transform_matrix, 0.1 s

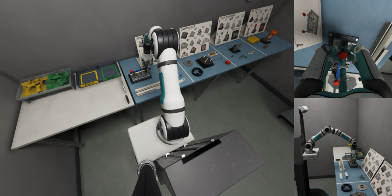R 686 -133 112, 0 0 -100, -72 69 0, 23, tips 0 -20 147, 20 -7 148, 12 16 148, -11 15 148, -18 -5 148. Base. Camera 5 160 783, 46 -20 -87, -39 -92 0
matrix: -0.691 -0.723 0.001 0.686 -0.723 0.691 -0.002 -0.133 0.001 -0.002 -1.000 0.112; gripper: 0.023; thumb: 0.000 -0.020 0.147; index: 0.020 -0.007 0.148; middle: 0.012 0.016 0.148; ring: -0.011 0.015 0.148; little: -0.018 -0.005 0.148
base: 0.000 0.000 0.000

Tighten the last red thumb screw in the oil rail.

matrix: -0.936 -0.353 -0.001 0.686 -0.353 0.936 -0.003 -0.134 0.002 -0.002 -1.000 0.111; gripper: 0.005; thumb: 0.000 -0.005 0.139; index: -0.002 0.001 0.135; middle: -0.001 -0.001 0.135; ring: 0.000 -0.001 0.136; little: 0.001 0.000 0.135
